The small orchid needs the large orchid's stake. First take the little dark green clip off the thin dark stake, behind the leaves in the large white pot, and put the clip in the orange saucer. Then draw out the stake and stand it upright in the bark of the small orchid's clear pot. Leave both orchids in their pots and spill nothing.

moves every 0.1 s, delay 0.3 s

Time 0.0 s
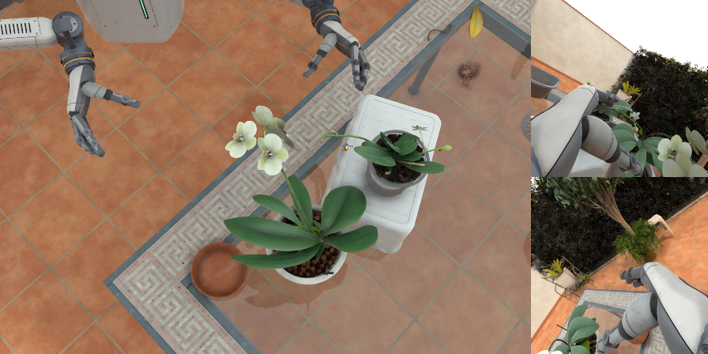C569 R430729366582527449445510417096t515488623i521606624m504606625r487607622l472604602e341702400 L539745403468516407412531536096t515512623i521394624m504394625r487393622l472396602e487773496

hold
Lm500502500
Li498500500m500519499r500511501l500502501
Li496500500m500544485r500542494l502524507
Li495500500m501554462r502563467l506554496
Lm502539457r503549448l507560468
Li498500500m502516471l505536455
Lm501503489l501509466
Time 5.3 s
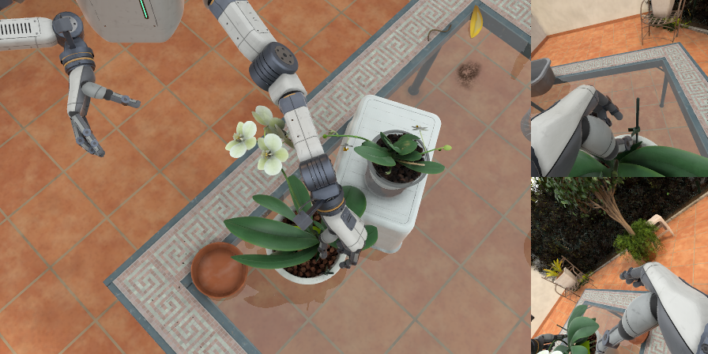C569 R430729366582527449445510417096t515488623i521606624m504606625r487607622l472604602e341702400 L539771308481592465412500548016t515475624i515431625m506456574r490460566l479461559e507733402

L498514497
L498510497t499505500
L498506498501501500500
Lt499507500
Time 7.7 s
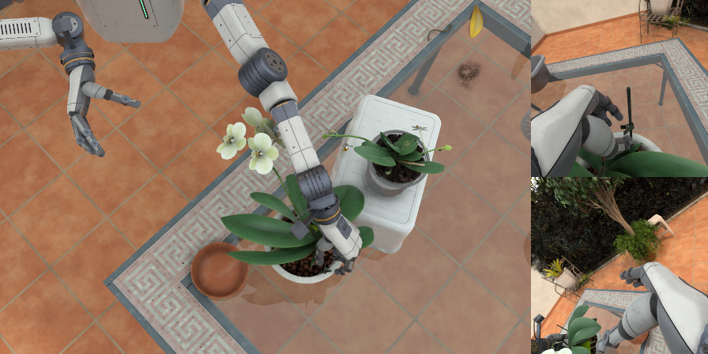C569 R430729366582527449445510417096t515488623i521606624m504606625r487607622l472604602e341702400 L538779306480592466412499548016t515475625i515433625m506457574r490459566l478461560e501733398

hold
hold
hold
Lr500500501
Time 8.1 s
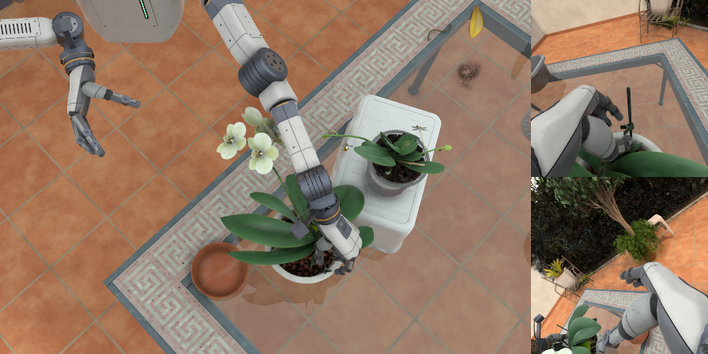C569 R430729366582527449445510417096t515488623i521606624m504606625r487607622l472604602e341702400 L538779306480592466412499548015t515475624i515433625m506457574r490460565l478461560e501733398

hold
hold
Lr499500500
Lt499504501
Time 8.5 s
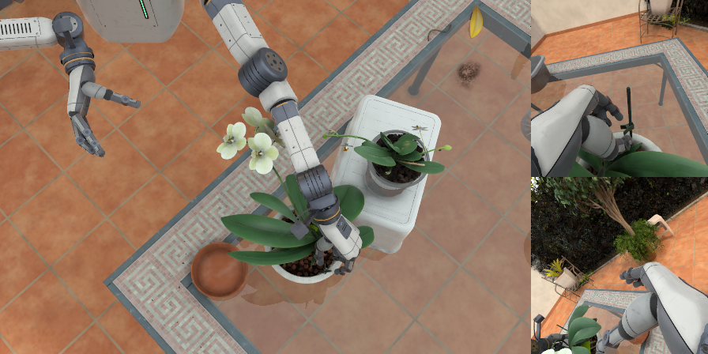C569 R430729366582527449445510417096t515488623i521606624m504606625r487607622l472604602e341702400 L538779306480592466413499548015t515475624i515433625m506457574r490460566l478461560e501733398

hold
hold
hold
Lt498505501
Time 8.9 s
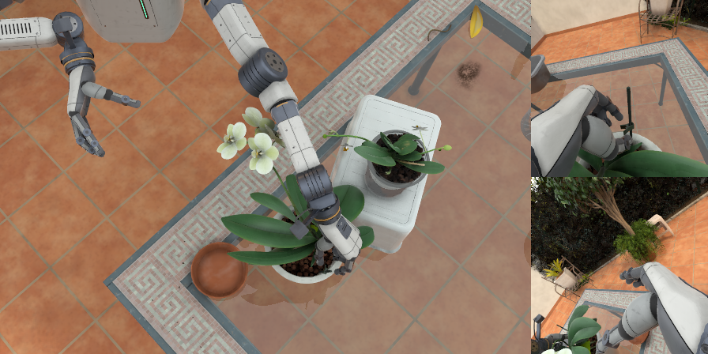C569 R430729366582527449445510417096t515488623i521606624m504606625r487607622l472604602e341702400 L538779306480592466413499548015t515474624i515433625m506457574r490460566l478461560e501733398

Lr501499500
hold
hold
hold
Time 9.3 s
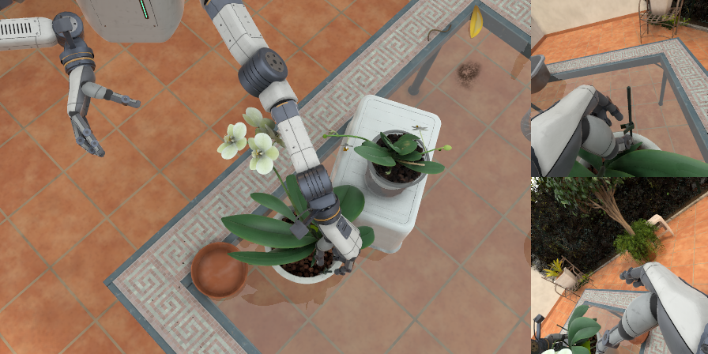C569 R430729366582527449445510417096t515488623i521606624m504606625r487607622l472604602e341702400 L538779306480592466413499548014t515474624i515433625m506457574r489460566l478461560e501733398

hold
Lr500501499
Lt499505500
hold
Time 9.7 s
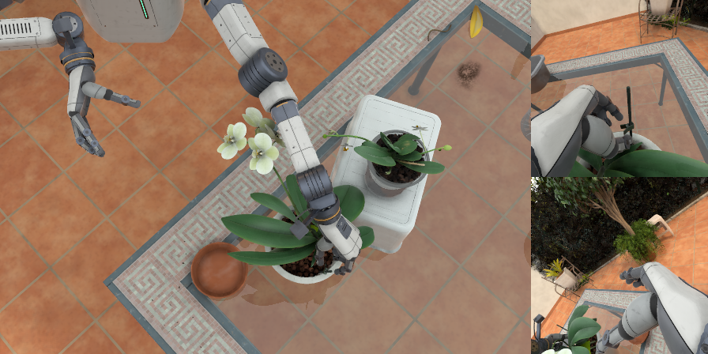C569 R430729366582527449445510417096t515488623i521606624m504606625r487607622l472604602e341702400 L538779306480592466413499548015t515474625i515433625m506457574r490459566l478461560e501733398

hold
hold
hold
hold
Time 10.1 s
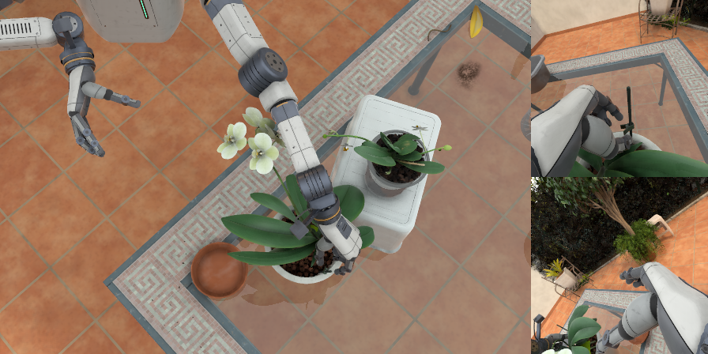C569 R430729366582527449445510417096t515488623i521606624m504606625r487607622l472604602e341702400 L538779306480592466413499549015t515474624i515433625m506457574r490460566l478461560e501733398

hold
hold
Lr500500501
Lt499505501
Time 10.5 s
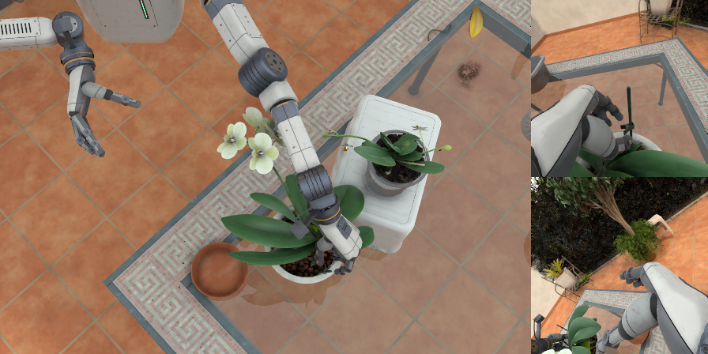C569 R430729366582527449445510417096t515488623i521606624m504606625r487607622l472604602e341702400 L538779306480592466413499549015t515474624i515433625m506457574r490460566l478461560e501733398

hold
hold
hold
Lr499500500
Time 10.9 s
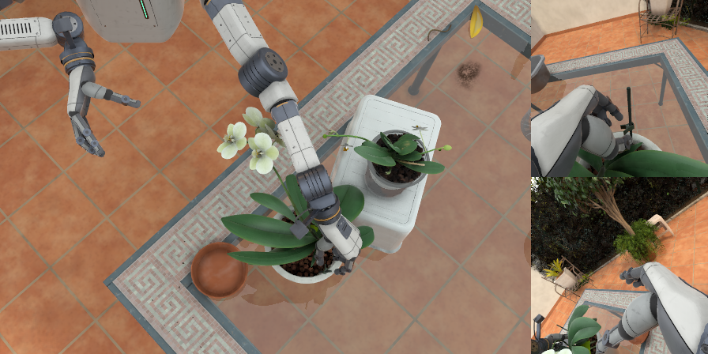C569 R430729366582527449445510417096t515488623i521606624m504606625r487607622l472604602e341702400 L538779306480592466413499549015t515474624i515433625m506457574r490460566l478461560e501733398

hold
hold
Lr500500499
hold
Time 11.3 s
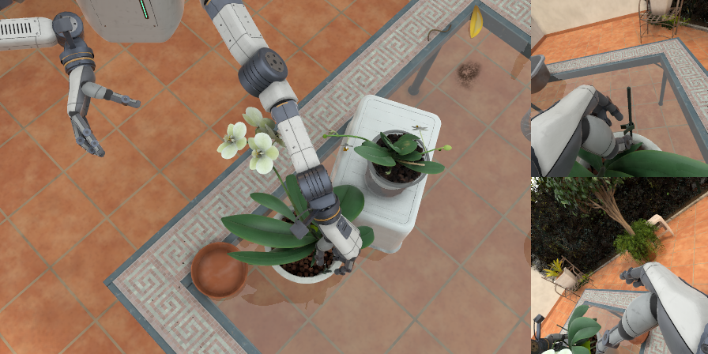C569 R430729366582527449445510417096t515488623i521606624m504606625r487607622l472604602e341702400 L538779306480592466413499548015t515474625i515433625m506457574r490460567l478461560e501733398

Lt498505500
Lt499496500i500504500
L498501501t500495500
L497501502t500495500i500504500
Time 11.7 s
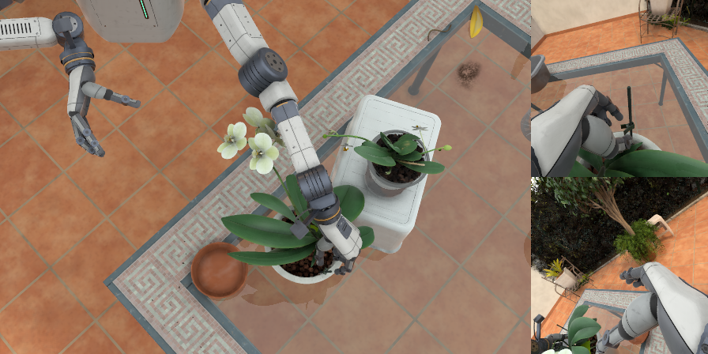C569 R430729366582527449445510417096t515488623i521606624m504606625r487607622l472604602e341702400 L538779306480592466412499548015t515474625i515433625m506457574r489460566l478461560e501733398

Lt500497500i500504500
Lt499498500i500504500
Lt499498500i500504500
Lt499502500i500501500
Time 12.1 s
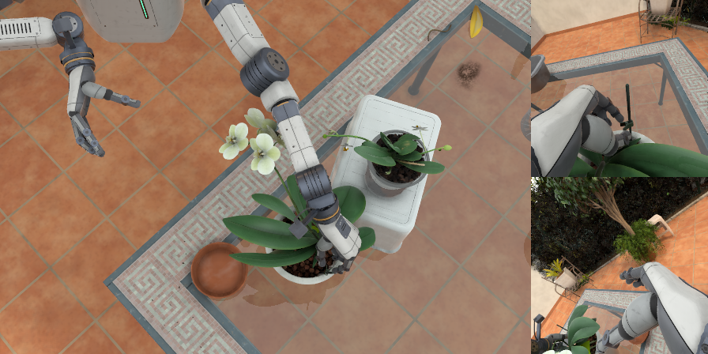C569 R430729366582527449445510417096t515488623i521606624m504606625r487607622l472604602e341702400 L537779306480592466413499548006t516467624i515436625m506457574r489460566l478461560e503734400

Lt500498499i501504498m500500499l501500499
Lt501494498i502508497m500500497r501500497l501500497
Lt501493498
Li500505499m500500497r500500497l501500497
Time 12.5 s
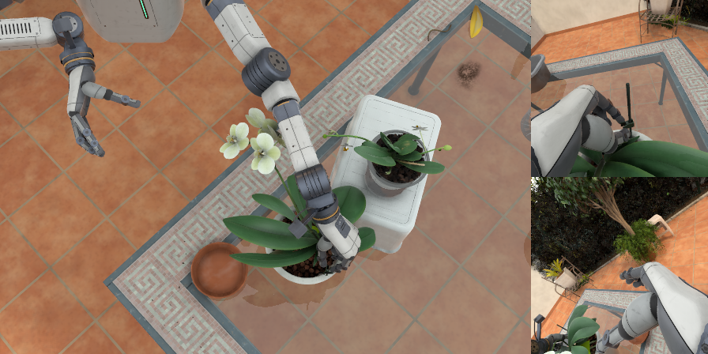C569 R430729366582527449445510417096t515488623i521606624m504606625r487607622l472604602e341702400 L537779307480592466413499548001t515464624i515439626m506457574r489460566l478461560e503735400

Lt500499500i499501500m500500497r500500497
Lm500500497r500500497l500500498
Lm500500497r500500497l500500498
Lt500501500i500500501m500500497r500499498l500499498
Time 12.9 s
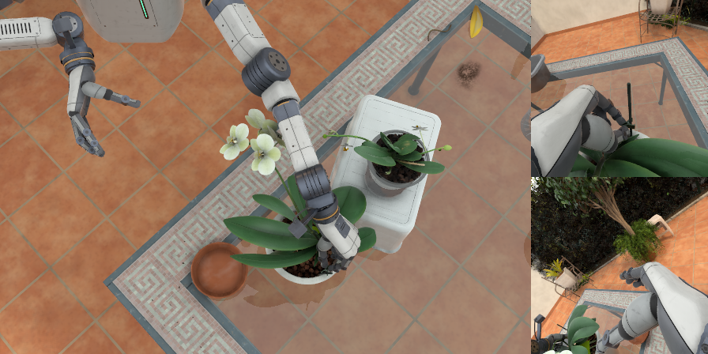C569 R430729366582527449445510417096t515488623i521606624m504606625r487607622l472604602e341702400 L537780307480592466413499548000t516460623i517444624m507456571r490460563l479461556e503735400

Ll500499499
Lt500499500i500501500m499500500r499498500l500499500
Li500503499m500500501l500500501
Li500502499
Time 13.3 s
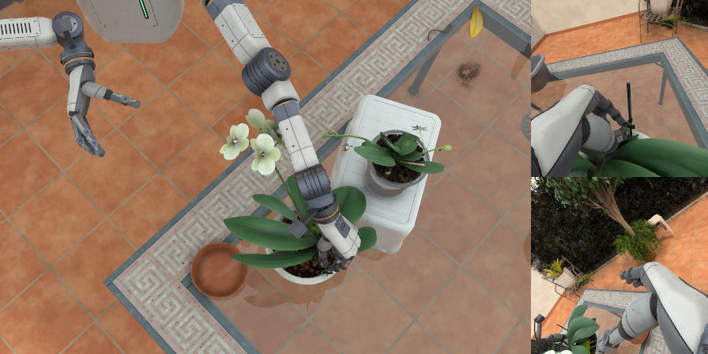C569 R430729366582527449445510417096t515488623i521606624m504606625r487607622l472604602e341702400 L537780307480592466413499548000t516461623i516443625m507456567r490460559l479460554e503735400

Lr500500501
hold
hold
hold
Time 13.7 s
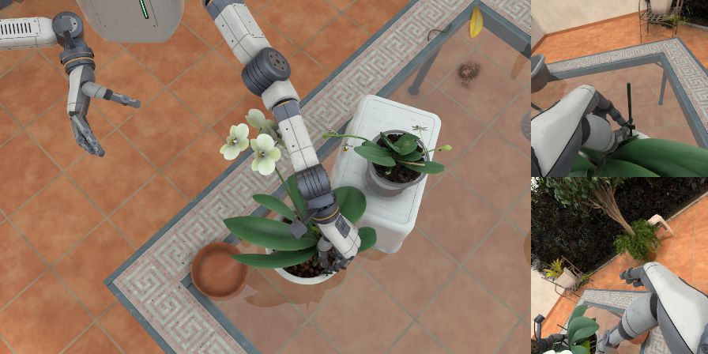C569 R430729366582527449445510417096t515488623i521606624m504606625r487607622l472604602e341702400 L537780307480592466412499548000t516460623i516444625m507456567r490459559l478460554e503735400

Lt501499500
hold
hold
hold
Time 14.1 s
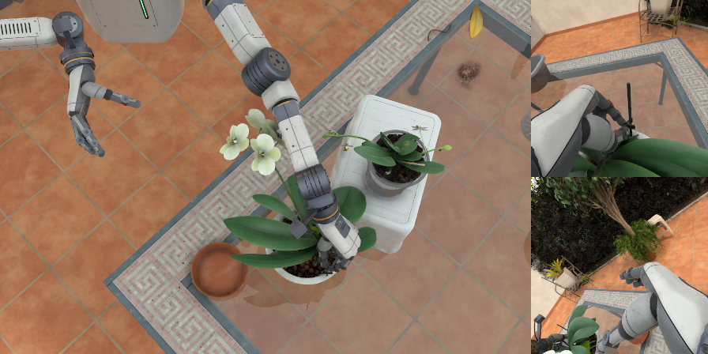C569 R430729366582527449445510417096t515488623i521606624m504606625r487607622l472604602e341702400 L537779307480592466413499548000t516460623i516443625m507456567r490459560l478460554e503735400

hold
hold
hold
hold
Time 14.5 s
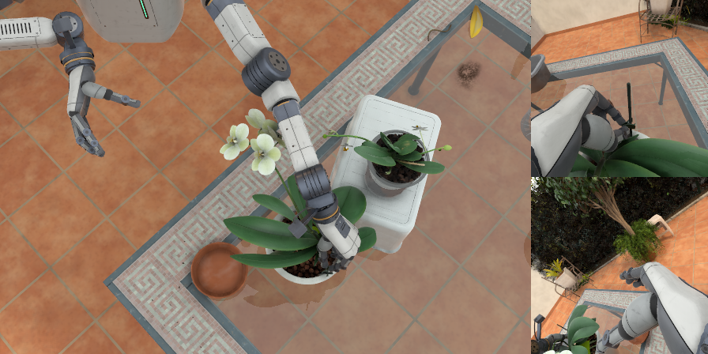C569 R430729366582527449445510417096t515488623i521606624m504606625r487607622l472604602e341702400 L537780307480592466413499548000t516460623i516443625m507456567r490459560l478460554e503735400

hold
hold
hold
hold
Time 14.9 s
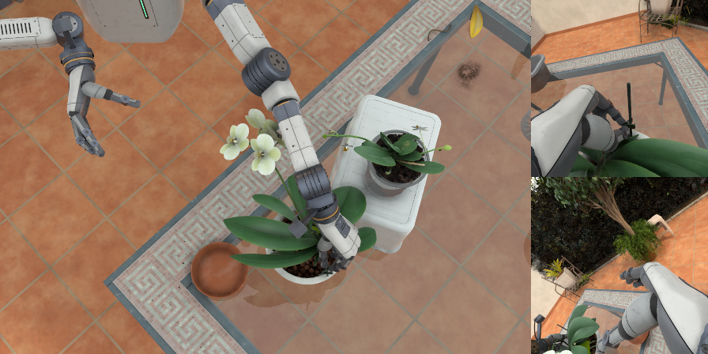C569 R430729366582527449445510417096t515488623i521606624m504606625r487607622l472604602e341702400 L537780307480592466413499548000t516460623i516443625m507456567r490459560l478460554e503735400

hold
hold
hold
hold
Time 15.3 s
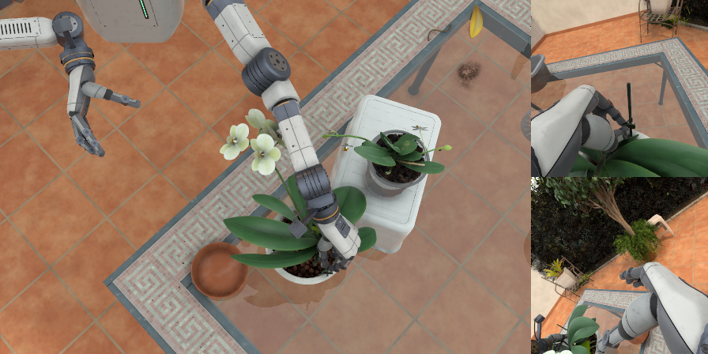C569 R430729366582527449445510417096t515488623i521606624m504606625r487607622l472604602e341702400 L537779307480592466413499548000t516460623i516443625m507456567r490459560l478460554e503735400

hold
hold
hold
hold
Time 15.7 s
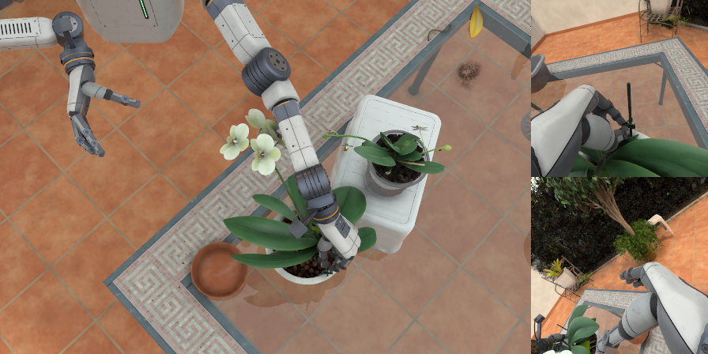C569 R430729366582527449445510417096t515488623i521606624m504606625r487607622l472604602e341702400 L537779307480592466413499548000t516460623i516443625m507456567r490459560l478460554e503735400

hold
hold
hold
hold
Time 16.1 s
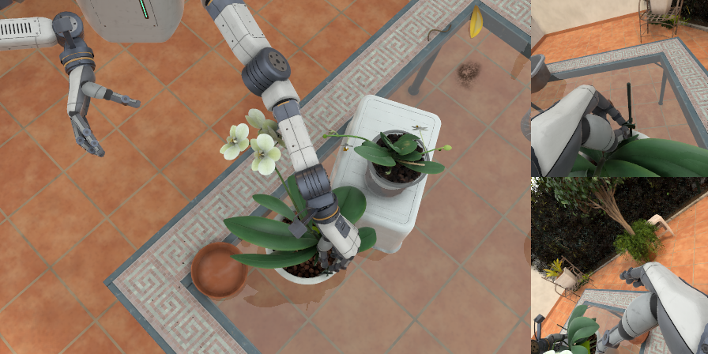C569 R430729366582527449445510417096t515488623i521606624m504606625r487607622l472604602e341702400 L537779307480592466413499548000t516460623i516443625m507456567r490459560l478460554e503735400

hold
hold
hold
hold
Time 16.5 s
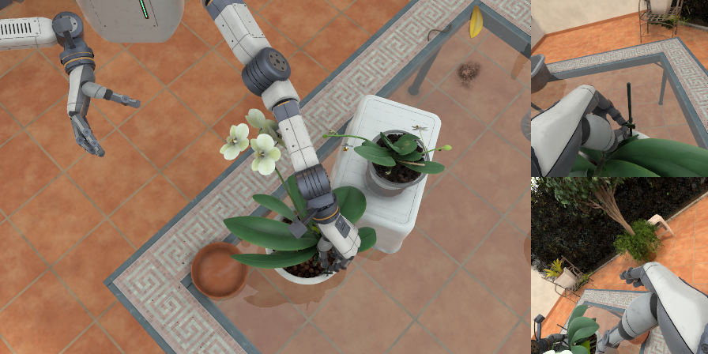C569 R430729366582527449445510417096t515488623i521606624m504606625r487607622l472604602e341702400 L537779307480592466413499548000t516460623i516443625m507456567r490459560l478460554e503735400

hold
hold
hold
hold
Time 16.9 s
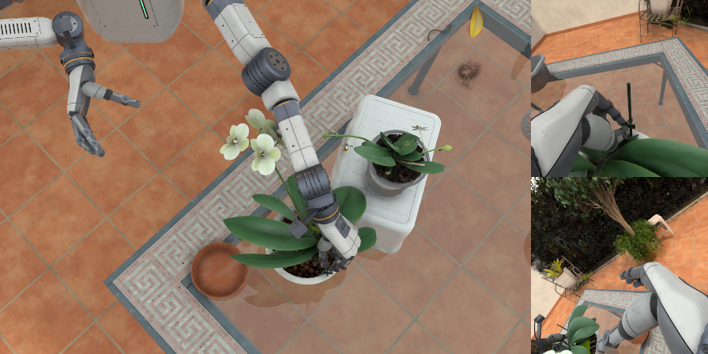C569 R430729366582527449445510417096t515488623i521606624m504606625r487607622l472604602e341702400 L537779307480592466413499548000t516460623i516443625m507456567r490459560l478460554e503735400

hold
hold
hold
hold
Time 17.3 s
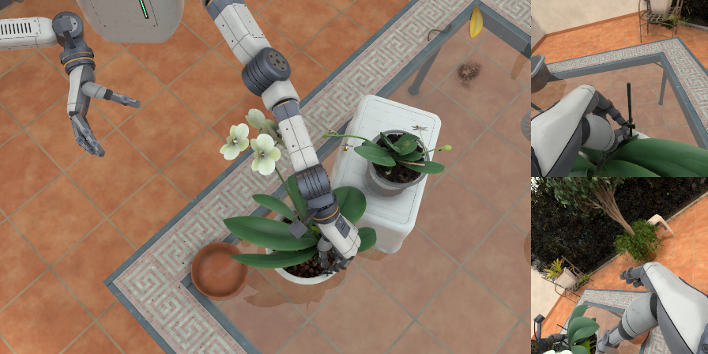C569 R430729366582527449445510417096t515488623i521606624m504606625r487607622l472604602e341702400 L537779307480592466413499548000t516460623i516443625m507456567r490459560l478460554e503735400

hold
hold
hold
hold
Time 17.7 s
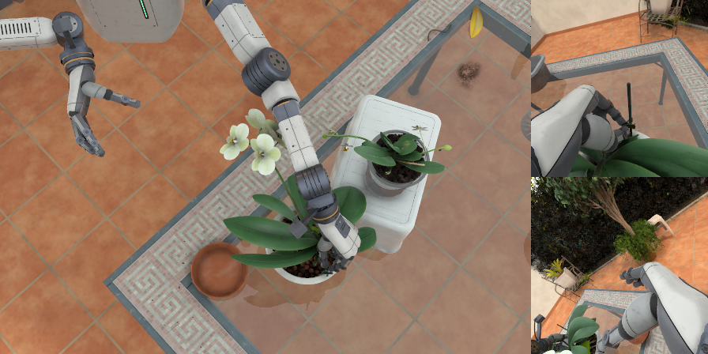C569 R430729366582527449445510417096t515488623i521606624m504606625r487607622l472604602e341702400 L537779307480592466413499548000t516460623i516443625m507456567r490459560l478460554e503735400

hold
hold
L502497504
L504492508
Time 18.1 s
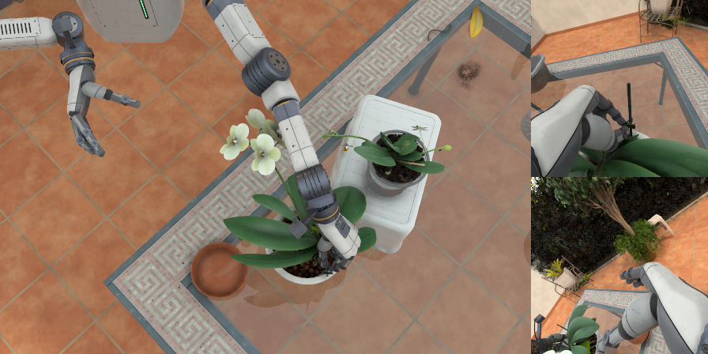C569 R430729366582527449445510417096t515488623i521606624m504606625r487607622l472604602e341702400 L537779307480592466413499548000t516460623i516443625m507456567r490459560l478460554e503735400

L505486508i500502500
L504480505
L504472501
L504467500t500498500
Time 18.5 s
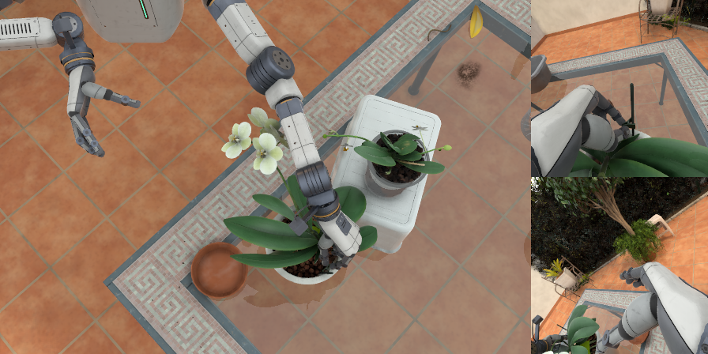C569 R430729366582527449445510417096t515488623i521606624m504606625r487607622l472604602e341702400 L538778308480592466412499548000t517460623i516443625m507456567r490459560l478460554e506736402

L502471499i500502499
L502481500
L501491500t501497499i500503499
hold
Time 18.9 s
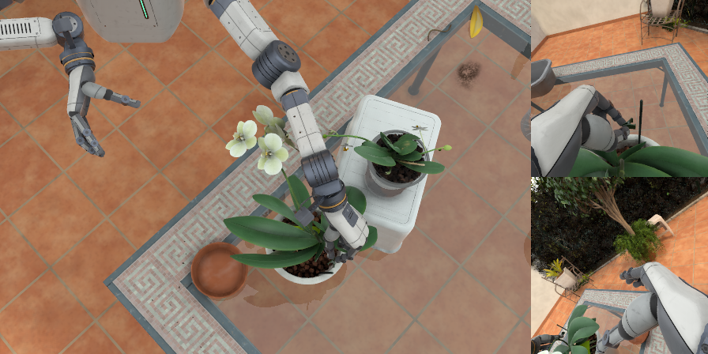C569 R430729366582527449445510417096t515488623i521606624m504606625r487607622l472604602e341702400 L540767309480592466412499548000t516461624i516444625m507456567r490459560l478460554e508732403

L500500500
hold
hold
hold
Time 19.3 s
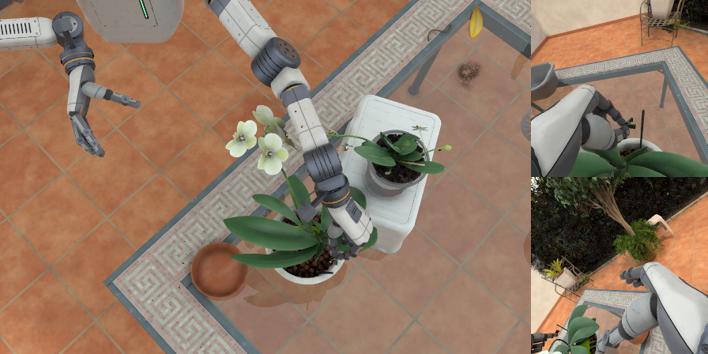C569 R430729366582527449445510417096t515488623i521606624m504606625r487607622l472604602e341702400 L540761309480592466412499548000t517460624i516444625m507456567r490459560l478460554e508730402

hold
hold
hold
hold
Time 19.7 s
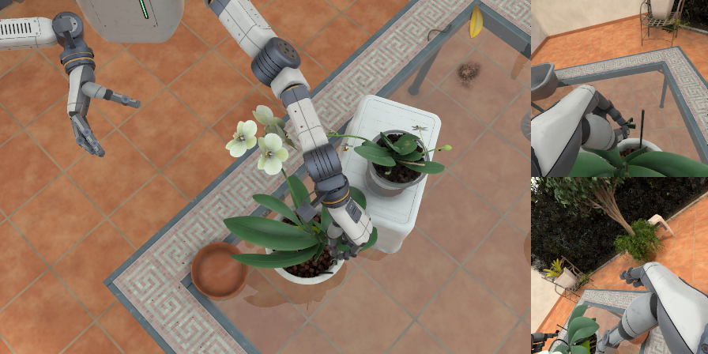C569 R430729366582527449445510417096t515488623i521606624m504606625r487607622l472604602e341702400 L540761309480592466412499548000t517460624i516444625m507456567r490459560l478460554e508730402

hold
hold
L492490500500499500500
L482480500e504496503
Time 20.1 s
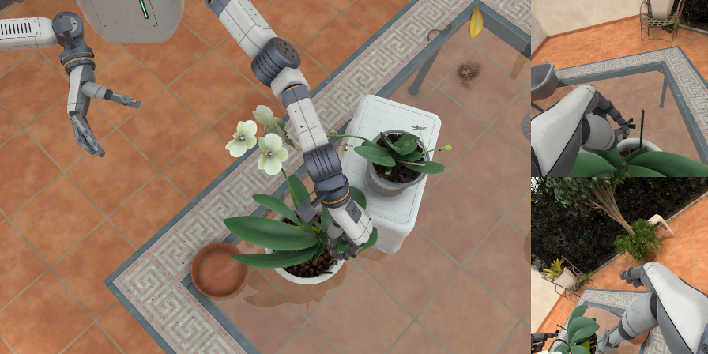C569 R430729366582527449445510417096t515488623i521606624m504606625r487607622l472604602e341702400 L540762309480592466412499548000t517460624i516444625m507456567r490459560l478460554e508730402

L473473500500499499500
L467473499500498498500t500497499
L457479496500497498500t500496499i500504499r500500499
L450488494500497498500t500495499i500505499m500500499r500499499l500500499
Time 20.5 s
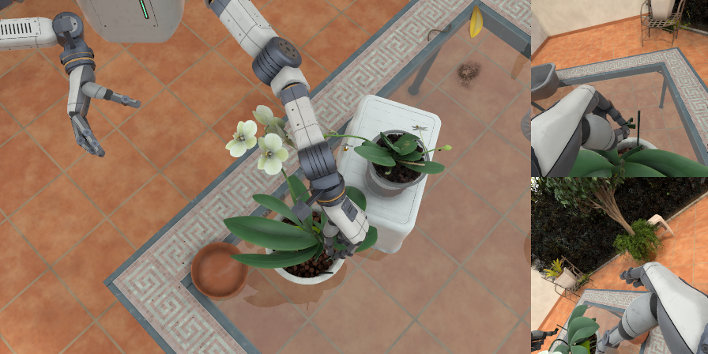C569 R430729366582527449445510417096t515488623i521606624m504606625r487607622l472604602e341702400 L537757309481592466412499547000t517460624i516444625m507456567r490459560l478460554e509729403

L446494493501497498500t501494498i501506498m500499498r500499498l500499498
L445497493501496498500t501493498i501507498m500500497r500499498
L445498493500496497500t501495498i501506498m500500497r500499498l500499498
L444499493500496497500i500504498m500500498r500499498
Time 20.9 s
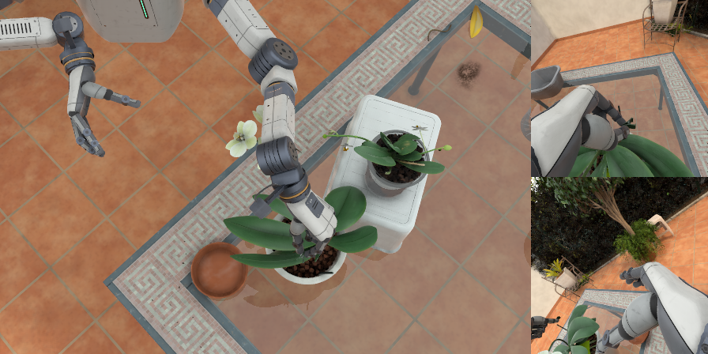C569 R430729366582527449445510417096t515488623i521606624m504606625r487607622l472604602e341702400 L519748307485592464410503544000t516460624i516444625m507456567r490459560l478460554e506728401

L444499493500496497500t500498499i500502499m500500501r499500500l501500500e463493485
L444502493500496497500m500500502r500501502l501501502e461490487
L448512496500496498500m500500503e463497491
L453524499500496498500r500501502
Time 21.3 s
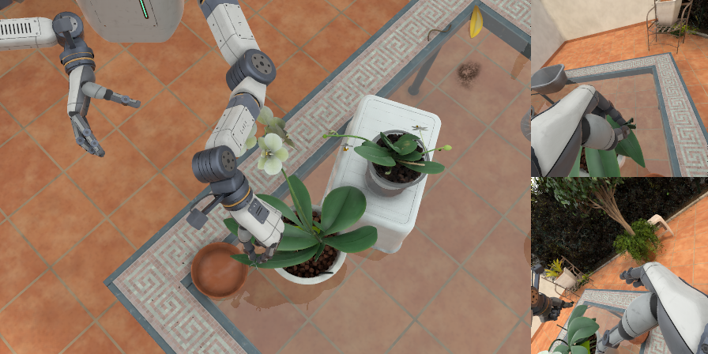C569 R430729366582527449445510417096t515488623i521606624m504606625r487607622l472604602e341702400 L496747304491593464408506538000t517460624i516445625m507456564r490457557l478458552e493728394

L463537503499497498500
L472546506498497499500
L478550507498498500500
L481552508498499500500
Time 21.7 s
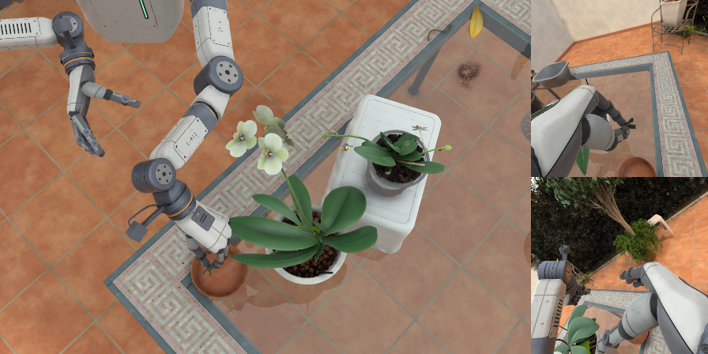C569 R430729366582527449445510417096t515488623i521606624m504606625r487607622l472604602e341702400 L471754302498593463406511532000t517460624i516444625m507456567r490459559l479459554e475730389

L488553509498499501500
L495554510498500502500
L504553510498501503500
L511553510498502503500e517526513
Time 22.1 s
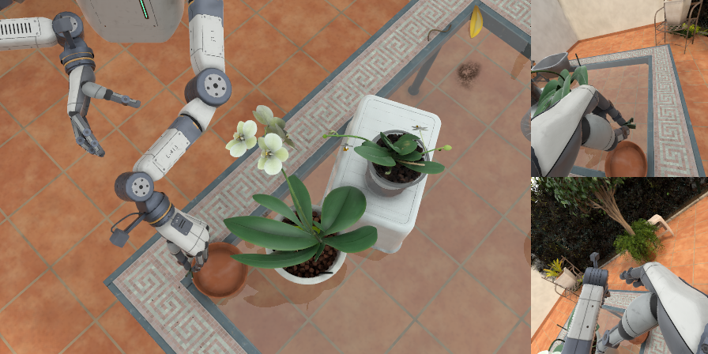C569 R430729366582527449445510417096t515488623i521606624m504606625r487607622l472604602e341702400 L463773304500592460405512529000t517460624i516444625m507456567r490459560l478459554e472739391

L516553511498503504500e521524515
L517552510498503505500e518523516
L517552510498503505500e514521516
L517551510498503504500
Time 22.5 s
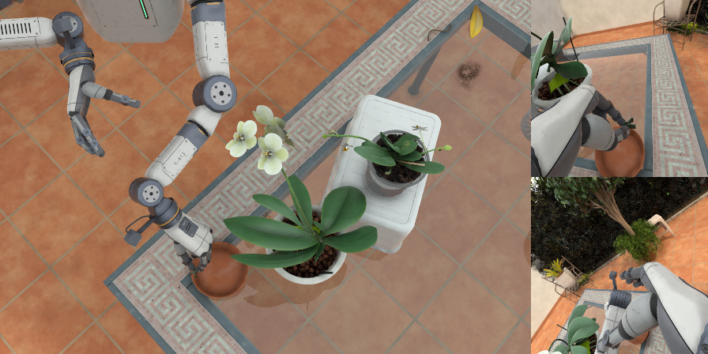C569 R430729366582527449445510417096t515488623i521606624m504606625r487607622l472604602e341702400 L463796309496590457405510530000t517460624i516444625m507456567r490459560l478459554e476752396

L513544508498502503500t500497499i500503499l500500501
L509537506498501502500t500496499i500504499
L505531504499501502500t501495498i501505498m500500499r500499499l500500499
L502527502t501494498i501506498m500500498r500499498l501499498
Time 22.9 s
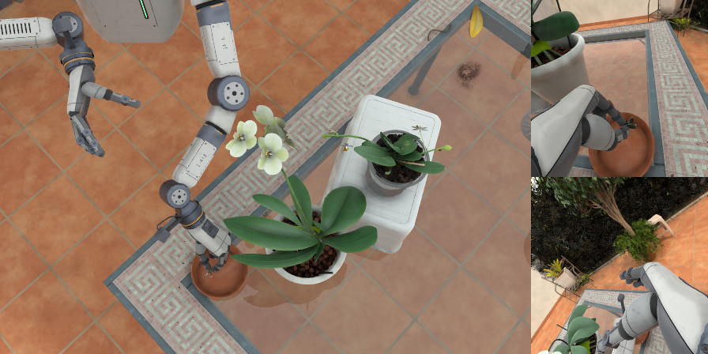C569 R430729366582527449445510417096t515488623i521606624m504606625r487607622l472604602e341702400 L470819313488589455406504534000t517460624i516444625m507456567r490459560l478459554e482761403

L500522500t501493498i501507498m500500497r500499497
L500518500i501507498l500499498
L500510500t500494498i501506498m500499498r500499498
L500503500t500497499i500503499r500500499
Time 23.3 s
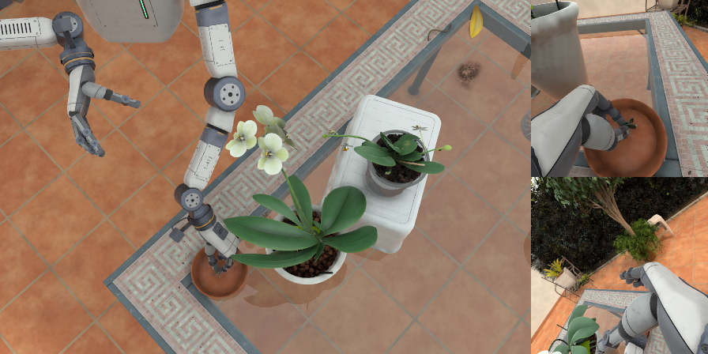C569 R430729366582527449445510417096t515488623i521606624m504606625r487607622l472604602e341702400 L472833315485587454406502535000t517459623i516445625m507456566r490458559l478459553e477765405

Lt500498499i500502499m500500502r500500501l501501501
Lr500501502l501501502
L500500500m500501503r500501503l501501502
Ll500500502
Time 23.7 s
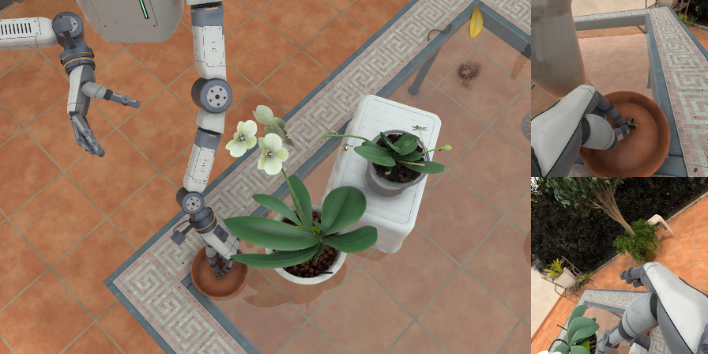C569 R430729366582527449445510417096t515488623i521606624m504606625r487607622l472604602e341702400 L472838315485587454407502535000t517459624i516445625m507455563r490457556l478458551e471765404

hold
hold
hold
hold
